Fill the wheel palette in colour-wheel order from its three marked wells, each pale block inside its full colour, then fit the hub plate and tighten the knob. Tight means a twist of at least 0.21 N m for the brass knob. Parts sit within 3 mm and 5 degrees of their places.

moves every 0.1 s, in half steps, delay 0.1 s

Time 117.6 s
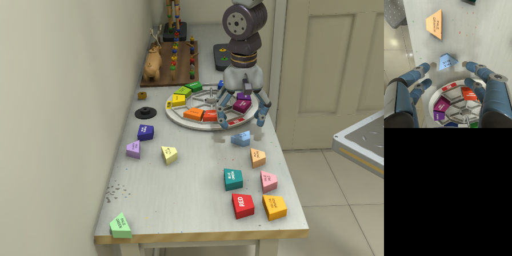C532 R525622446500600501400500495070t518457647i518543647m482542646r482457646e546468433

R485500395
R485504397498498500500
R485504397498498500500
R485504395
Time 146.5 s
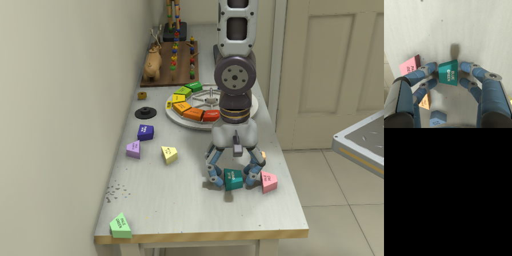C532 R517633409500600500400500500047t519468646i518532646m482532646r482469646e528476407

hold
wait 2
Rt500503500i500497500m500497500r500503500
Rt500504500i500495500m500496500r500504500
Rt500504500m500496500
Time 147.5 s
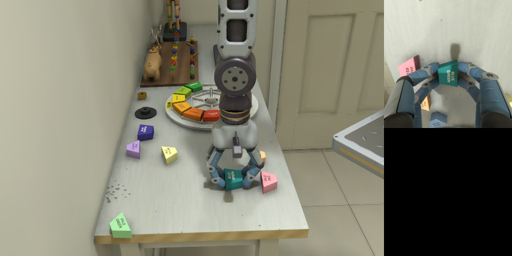C532 R517633409500600500400500500036t519474646i518526647m482527646r482474646e528476407

Rt500508498i500486496m500487497r500512497
Rm500489497
Rt500508498i500488497
Ri500489497
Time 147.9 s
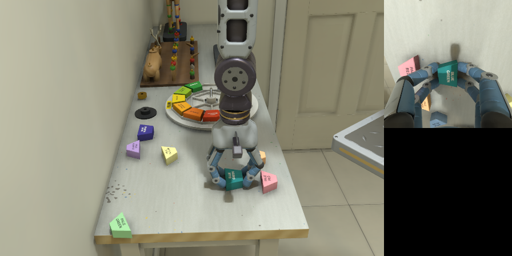C532 R517633409500600500400500500033t519475646i518524646m482524646r482475646e528476407

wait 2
R500494500
R500484500
R500470500
R500456500
R498444502
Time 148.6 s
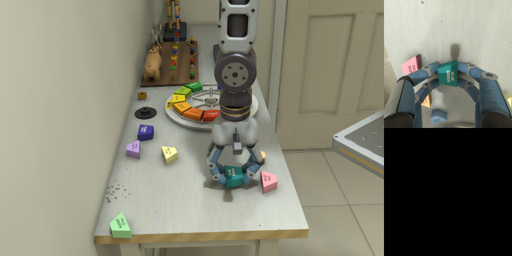C532 R517629409500600500400500500033t519475646i518524646m482524646r482475646e532471406

R497440508500504500500
R496446526500510500500
R496458545500518500500
R495472567500526500500
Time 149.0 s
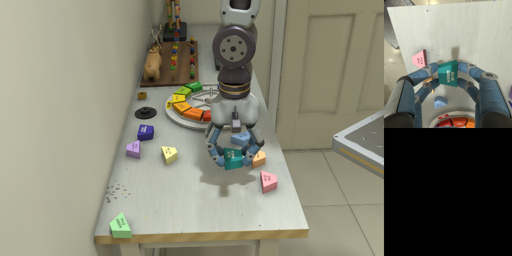C532 R517617413500600500400500505033t519475646i518524646m482524646r482475646e541462408

R495482583500534500500
R494492593500538500500
R494496595500538500500
R494498597500538500500
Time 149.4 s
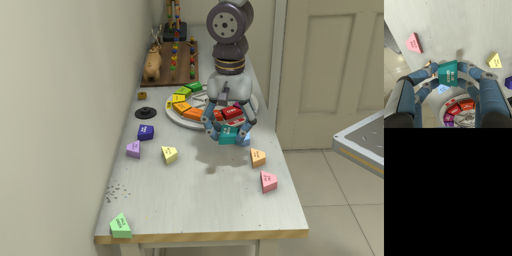C532 R515614430500600500404500529033t519475646i518524646m482524646r482475646e545462420

R492498597500538500500
R492500595500538500500
R494500595502538500500
R494500595502538500500
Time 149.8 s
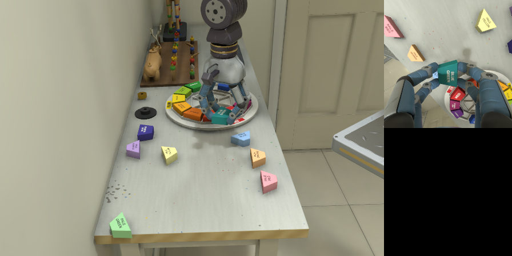C532 R514614450500600499416500554033t519475646i518524646m482524646r482475646e548465432

R492498595502538500500
R492500597500538500500
R492502597500538500500
R492502597500538500500
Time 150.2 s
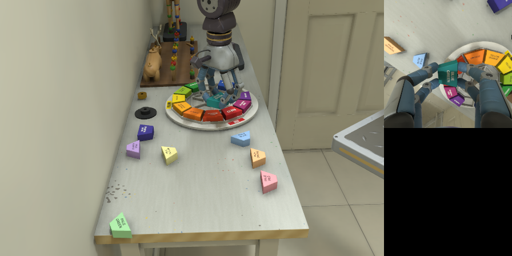C532 R512614470500600499434500575033t519475646i518524646m482524646r482475646e550470442

R492502597502538500500
R492500595502538500500
R492498595500538500500
R494498595500538500500
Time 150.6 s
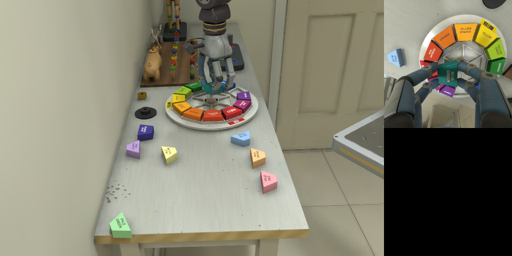C532 R510614490500600500457500590033t519475646i518524646m482524646r482475646e552477452

R494502595502538500500
R492502593502538500500
R491502589502536500500
R494508577500532500500
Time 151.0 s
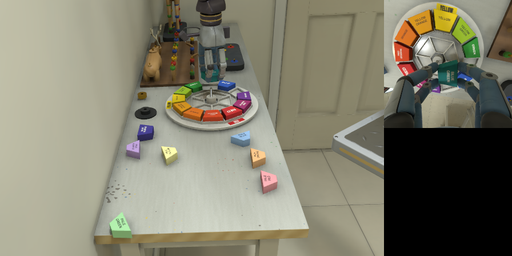C532 R509614510500600500483500599033t519475646i518524646m482524646r482475646e553486461

R497520560500524500500
R499534540502514500500
R500542520502508502500
R499542508
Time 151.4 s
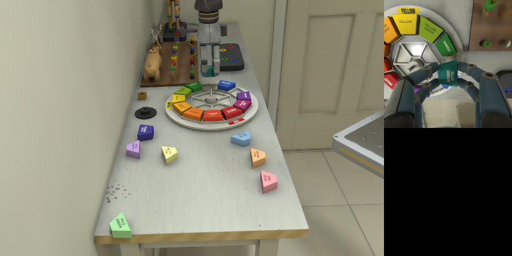C532 R508619521500600500498500600033t519475646i518524646m482524646r482475646e552495466

R500538504
R498524500
R500514498
R500506498
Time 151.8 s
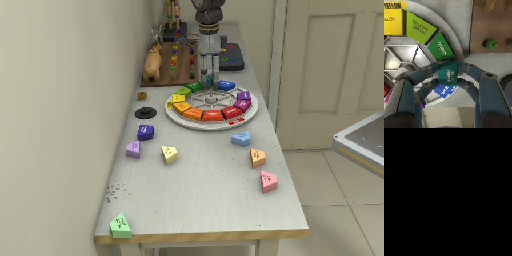C532 R508626522499600500499500600033t519475646i518524646m482524646r482475646e551499468

hold
hold
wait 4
R500502500
R502504500
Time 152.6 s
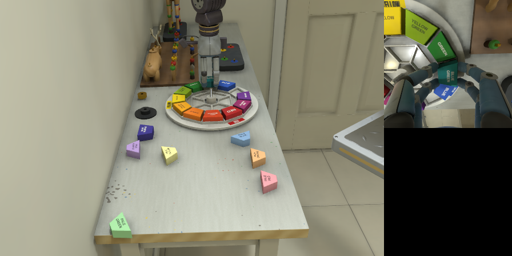C532 R508627522499600500499500600033t519475646i518524646m482524646r482475646e551499468

R502508502
R502510502498498498500
R500510500
R502510500500500500500
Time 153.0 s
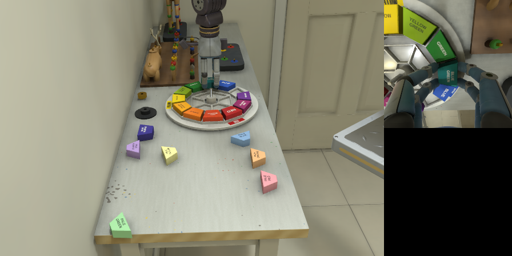C532 R508628522500600499498501600033t519475646i518524646m482524646r482475646e551501468

hold
hold
hold
R500502502t500504499i500495499m500495499r500506498
Rt499500500i500499500m500499500r500501500
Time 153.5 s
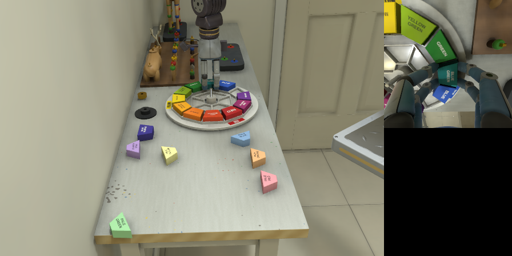C532 R508629522500600500499500600033t519475646i518524646m482524646r482475646e551501469

Rt500499500i500501500m500501500r500499500
hold
Rt500499500i500501500m500501500
Ri500501500m500501500r500499500
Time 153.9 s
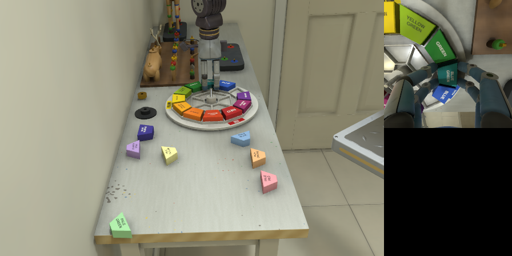C532 R508629522500600500499500600037t519473646i518526646m482526646r482473646e551501469

Rt500495500i500505500m500505500r500496500
Ri500505500r500495500
Rm500504500r500495500
Ri500502500m500503500r500498500
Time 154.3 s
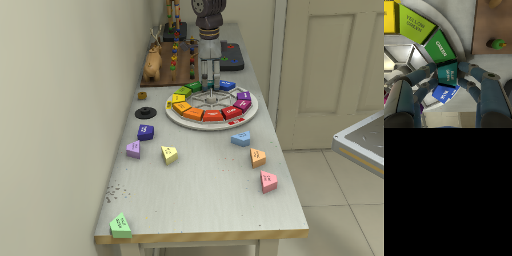C532 R508629522500600500499500600045t518469646i518530646m482530646r482469646e551501469

hold
Ri500501500
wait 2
R500492500t500496500i500504500m500504500r500496500
R500484500t500493500i500508500m500507500r500493500
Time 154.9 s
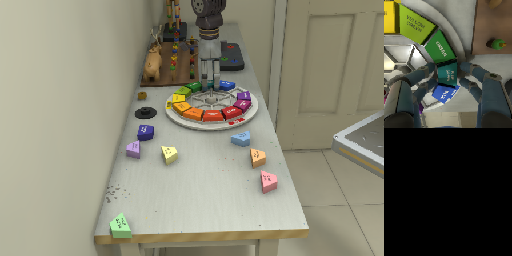C532 R508629522500600500499500600049t518467646i518532646m482533646r482467646e551501469

R500468500t500490500i500511500m500510500r500490500
R500458498
R495452492500496500500
R491458485500490500500
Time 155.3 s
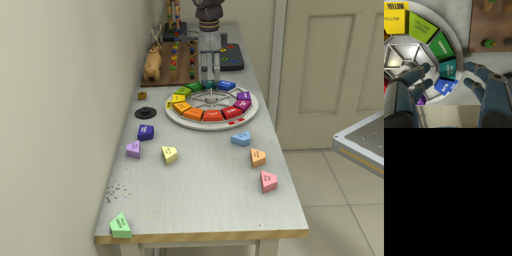C532 R508621521500600500498500600069t518458646i518542646m482542646r482458646e552495466

R482470473500480500500
R475482462500472498500
R466494453500468498500
R466500449500464500500
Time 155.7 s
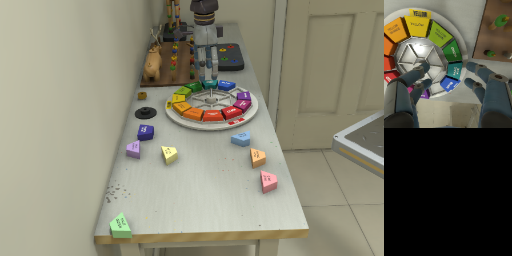C532 R503616514500600500480500598069t518457646i518543646m482542646r482458646e550491462

R466502449500462500500
R464500451500462500500
R462500449498462500500
R460500449498462500500
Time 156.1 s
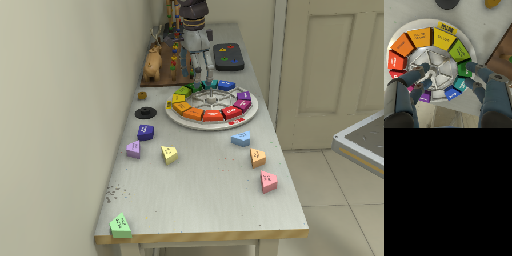C532 R496617503500600500454500589069t518457646i518543646m482542646r482458646e545489456

R462500449500462500500
R462500449500462500500
R464500447500462500500
R463502445500462500500
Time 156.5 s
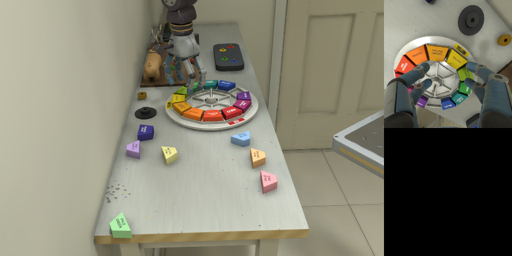C532 R488617493500600500431500573069t518457646i518543646m482542646r482458646e540488450

R463500443500462500500
R465500445500462500500
R465500447498464500500
R464500447498462500500
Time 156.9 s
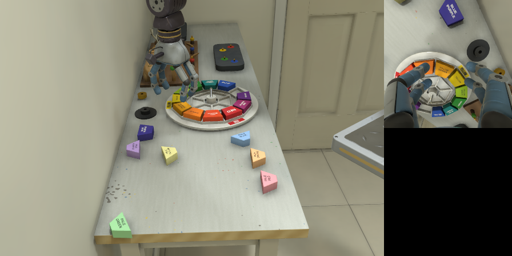C532 R480617481500600500414500552069t518457646i518543646m482542646r482458646e536488443

R462500447500462500500
R462502447500462500500
R462502447500462500500
R462502447500462500500
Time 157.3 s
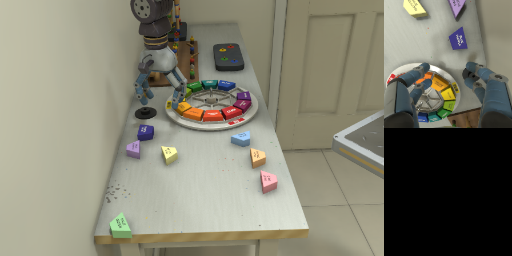C532 R472617470501600500403500526069t518457646i518543646m482542646r482458646e531488437

R466504451500466502500
R470508458498470502500
R477518470498478500500
R484530481500486500500
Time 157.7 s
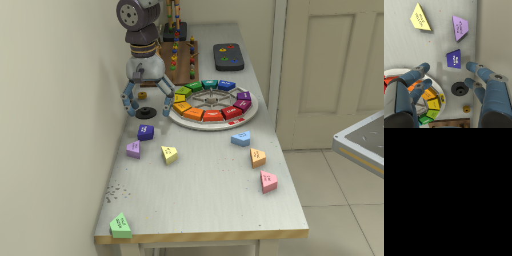C532 R466619461500600500400500504069t518457646i518543646m482542646r482458646e527491432

R493536491
R500536496500498500500
R502526500
R502516500
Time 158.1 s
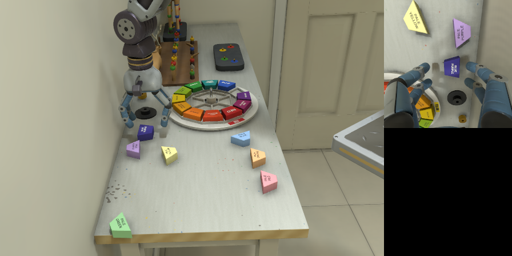C532 R465626460500600500400500501069t518457646i518543646m482542646r482458646e525495432

R500506498
R500504498
hold
hold
hold
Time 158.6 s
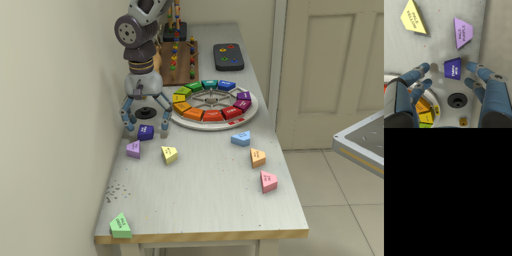C532 R465627459500600500400500502069t518457646i518543646m482542646r482458646e525496432

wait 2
R500504502
R500508502
R500514502
R500518502
R502520502
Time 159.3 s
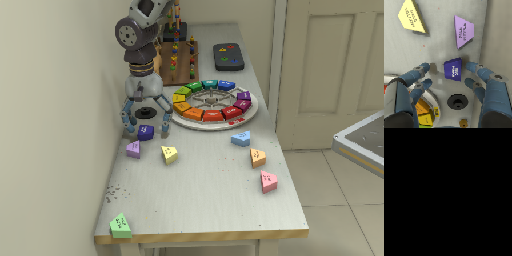C532 R466629460500600500400500502069t518457646i518543646m482542646r482458646e524498432

R502520500
R500514500
R498510500
hold
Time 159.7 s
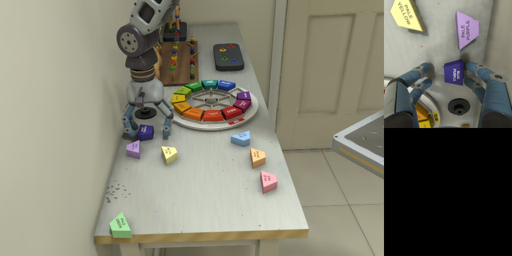C532 R466632460500600500400500502069t518457646i518543646m482542646r482458646e523500433

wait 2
Rt500502500i500498500m500498500r500502500
Rt500505500i500494500m500494500r500506500
Rt500509500i500491500m500491500r500509500
Rt500511500i500489500m500489500r500511500
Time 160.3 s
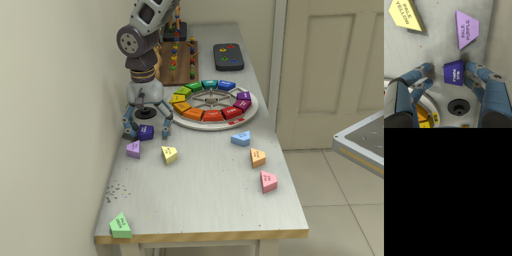C532 R466633460500600500400500502060t518462647i518538646m482538646r482462646e523500433

Rt500511500i500489500m500489500r500511500
Rt500504500i500496500m500497500r500503500
Rt500504499i500494499m500494499r500506499
Rt500501500i500499500m500499500r500501500
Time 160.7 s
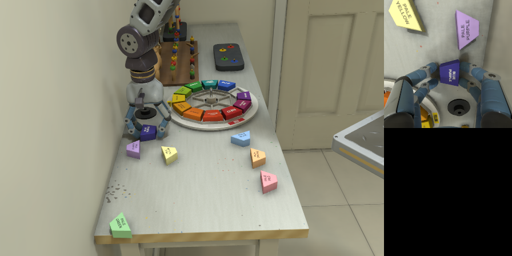C532 R466633460500600500400500502042t518471646i518530646m482529646r482471646e523500433

Rt500504500i500496500m500496500r500504500
Ri500496501m500497501r500503501
Ri500495499m500496499r500504499
Rt500505499i500491498m500492498r500508498
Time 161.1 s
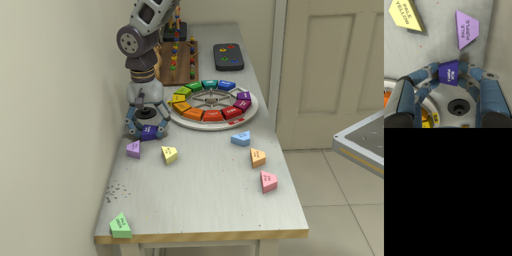C532 R466633460500600500400500502036t518474646i518526647m482526646r482475646e523500433

Rt500508497i500488496m500488496r500512496
Rm500490497r500511497
Rm500491498
hold
